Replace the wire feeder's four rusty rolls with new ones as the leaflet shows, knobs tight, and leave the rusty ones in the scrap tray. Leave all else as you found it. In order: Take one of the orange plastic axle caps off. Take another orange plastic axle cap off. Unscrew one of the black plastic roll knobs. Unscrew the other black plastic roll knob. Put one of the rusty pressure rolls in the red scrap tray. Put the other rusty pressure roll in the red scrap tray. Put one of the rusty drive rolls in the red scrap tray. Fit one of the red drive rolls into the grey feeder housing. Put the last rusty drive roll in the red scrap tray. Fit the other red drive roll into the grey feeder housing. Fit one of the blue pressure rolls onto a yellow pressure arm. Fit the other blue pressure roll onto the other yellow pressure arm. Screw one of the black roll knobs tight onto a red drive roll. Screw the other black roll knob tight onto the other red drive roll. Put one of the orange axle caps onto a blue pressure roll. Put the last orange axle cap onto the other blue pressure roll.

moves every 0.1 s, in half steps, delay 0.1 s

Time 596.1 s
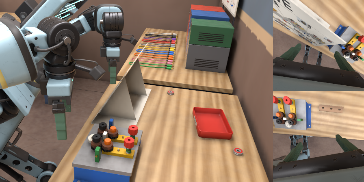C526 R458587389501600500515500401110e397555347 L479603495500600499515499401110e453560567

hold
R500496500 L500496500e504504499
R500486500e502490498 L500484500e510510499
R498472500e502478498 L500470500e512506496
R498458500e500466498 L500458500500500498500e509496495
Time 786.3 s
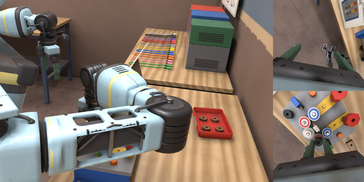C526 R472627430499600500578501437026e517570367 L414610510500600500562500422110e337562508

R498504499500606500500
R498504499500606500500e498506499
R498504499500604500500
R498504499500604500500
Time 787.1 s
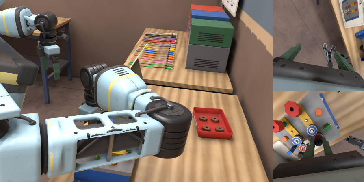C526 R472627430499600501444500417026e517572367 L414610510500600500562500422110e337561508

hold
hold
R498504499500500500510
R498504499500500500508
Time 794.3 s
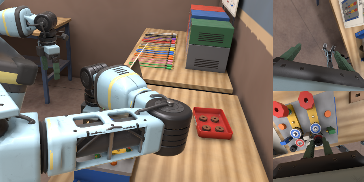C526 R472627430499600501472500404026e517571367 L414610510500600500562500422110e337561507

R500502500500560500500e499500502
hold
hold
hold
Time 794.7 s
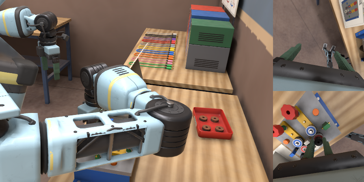C526 R472627430499600500439500421026e517572367 L414610510500600500562500422110e337561508

R500502500500500500510
R500502500500500500508
hold
hold
R500498500500476500500
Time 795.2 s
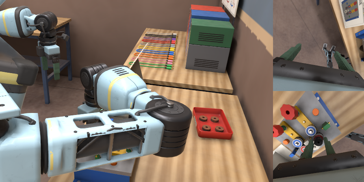C526 R472628430499600500439500421034e517572367 L414610510500600500562500422110e337561508

R500498500500436500500
R500500500500406500500
R500502500500398500500
R500500500500398500500e499490502
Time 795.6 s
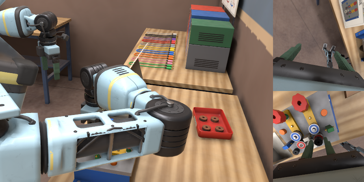C526 R472627430499600500477500403034e517572367 L414610510500600500562500422110e337561508

R500500500500396500500
R499500502500398500500
R500500500500398500500
R500498500500396500500e501488503
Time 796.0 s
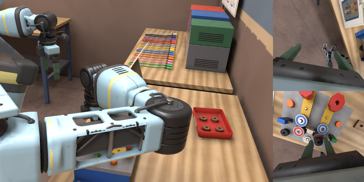C526 R472628430499600500551501414034e517570367 L414610510500600500562500422110e337561507

R500500500500398500500
R500500500500398500500
R500500500500396500500
R500500500500398500500e499492502
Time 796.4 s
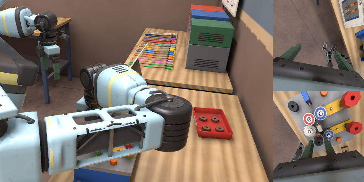C526 R472627430499600501597501475034e517569367 L414610510500600500562500422110e337562508

R500500500498396499500
R500500500500396500500
R500500500500398500500
R500500500500398500500e500492500
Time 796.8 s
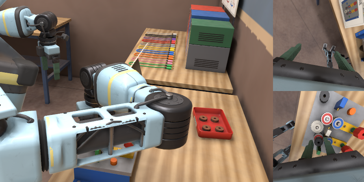C526 R472627430499600500587501550034e517568367 L414610510500600500562500422110e337562508

R500500500500396500500
R500500500500396500500
R500500500500398500500
R500500500500398500500e499492502
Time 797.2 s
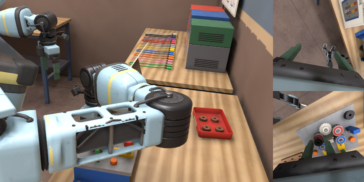C526 R472627430499600500527500596034e517567367 L414610510500600500562500422110e337561508

R500500500500398500500
R500500500500398500500
R500500500500398500500
R500500500500396500500e500494500
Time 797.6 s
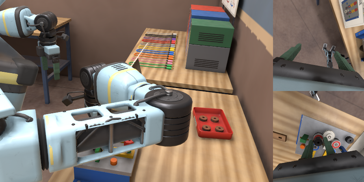C526 R472627430499600500452499588034e517566368 L414610510500600500562500422110e337561508

R500500500500396500500
R500500500500398500500
R500500500500398500500
R500500500500420500500
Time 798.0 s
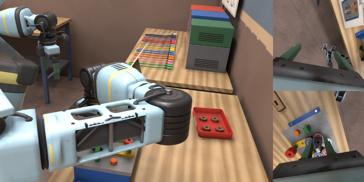C526 R472627430499600500404499528034e517565368 L414610510500600500562500422110e337561508

R500500500500462500500
hold
hold
R500500500500500500466
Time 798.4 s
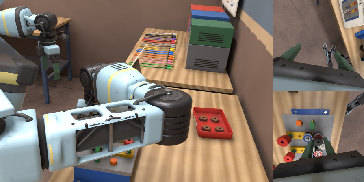C526 R472627430499600500400499492034e517565368 L414610510500600500562500422110e337561508

Re500492500
hold
hold
R500500500499508502500
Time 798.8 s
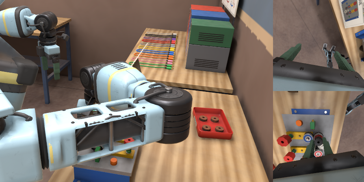C526 R472627430500600501400500492027e517564368 L414610510500600500562500422110e337561508

R500500500500544500500
R500500500500582500500
R500500500500598500500e501502498
R500500500500602500500
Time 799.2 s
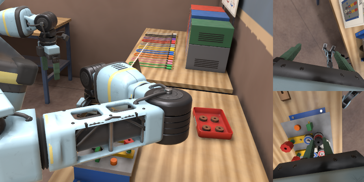C526 R472627430499600500403499524027e517565368 L414610510500600500562500422110e337561508

R500500500500602500500
R500500500500604500500e500502500
R500500500500604500500
R500500500500604500500
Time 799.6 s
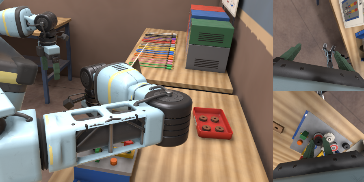C526 R472627430499600500447499585027e517566367 L414610510500600500562500422110e337561507

R500500500500602500500e500502500
R500500500500604500500
R500500500500604500500
R500500500500602500500e500502500
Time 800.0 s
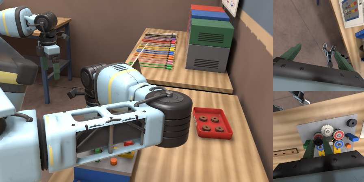C526 R472627430499600500522500598027e517567367 L414610510500600500562500422110e337561508

R500500500500602500500
R500500500500604500500
R500500500500604500500e499502502
R500500500498604499500
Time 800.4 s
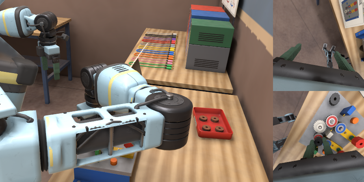C526 R472628430499600500584501554027e517568367 L414610510500600500562500422110e337561508

R500500500498602499500
R500502500500602500500
R500502500501604498500e500502500
R500502500500604500500
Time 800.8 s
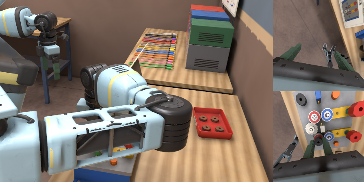C526 R472628430499600500598501480027e517569367 L414610510500600500562500422110e337561508

R500502500500602500500
R500502500498604499500e499504502
R500502500498602499500
R500502500498602499500
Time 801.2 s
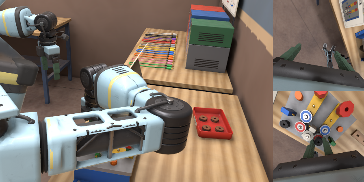C526 R472628430499600500555501417027e517570367 L414610510500600500562500422110e337562508

R500502500500602500500
R500502500498604499500e497504501
R500502500498604499500
R500502500500596500500
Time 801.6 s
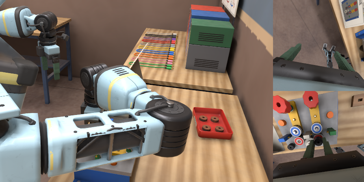C526 R472628430499600500481500402027e517571367 L414610510500600500562500422110e337561508

R500502500500560500500
hold
hold
hold
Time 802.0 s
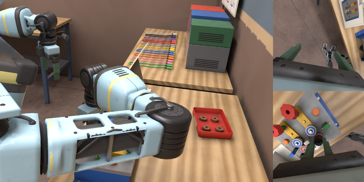C526 R472628430499600501439500420027e517573367 L414610510500600500562500422110e337561508

R500502500498500499510
R500502500498500499507
R500500500
hold
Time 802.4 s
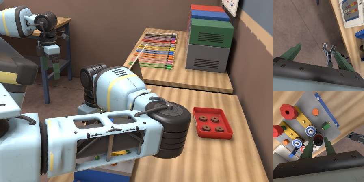C526 R472628430499600500439499421034e516573367 L414610510500600500562500422110e337561508

R500498500500476500500
R500500500500434500500e503490499
R500500500500406500500
R500500500500400500500
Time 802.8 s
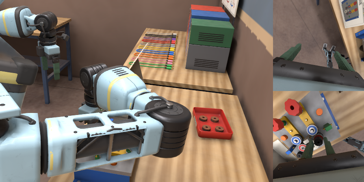C526 R472628430499600500459500409034e516572367 L414610510500600500562500422110e337561508

R500498500499398502500
R500500500499396502500e503490499
R502500501500398500500
R500500500500398500500
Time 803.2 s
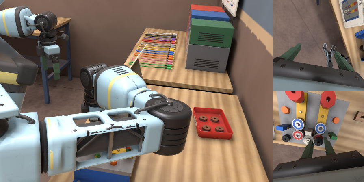C526 R472628430499600500534500406034e517570367 L414610510500600500562500422110e337561508

R500498500500396500500
R500500500500396500500e500490500
R500500500500398500500
R500500500499398502500
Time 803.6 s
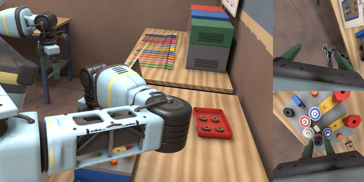C526 R472628430499600500590501457034e517569367 L414610510500600500562500422110e337561508

R500502500499398502500
R500500500500396500500e502492501
R500500500500396500500
R500498500500396500500
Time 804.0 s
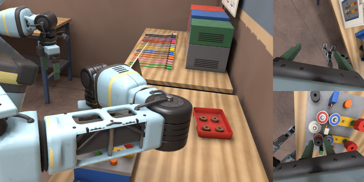C526 R472628430499600500595501532034e517568367 L414610510500600500562500422110e337561508

R500498500500398500500
R500500500500398500500e500490500
R500502500500396500500
R500500500500396500500
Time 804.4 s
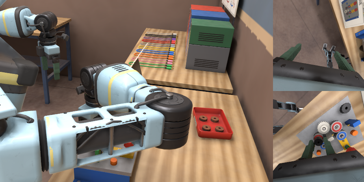C526 R472628430499600500545500589034e517567367 L414610510500600500562500422110e337562508

R500500500500396500500
R500498500500398500500e500492500
R500500500500398500500
R500500500500396500500
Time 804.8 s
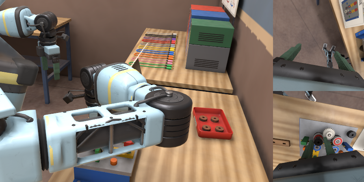C526 R472628430499600500469500595034e517566367 L414610510500600500562500422110e337561508

R500500500500398500500
R500500500500398500500e500492500
R500500500499396502500
R500500500499396502500
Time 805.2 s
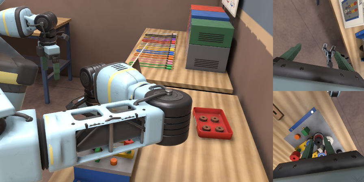C526 R472628430500600500411499546034e517565368 L414610510500600500562500422110e337561508

R500500500500420500500
R502500501500462500500
hold
R500500500
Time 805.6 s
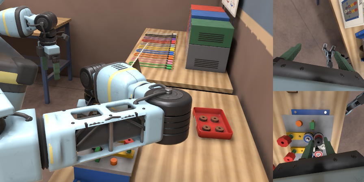C526 R472628430499600500400499492034e517565368 L414610510500600500562500422110e337561508

hold
R500500500500500500466
hold
hold
hold
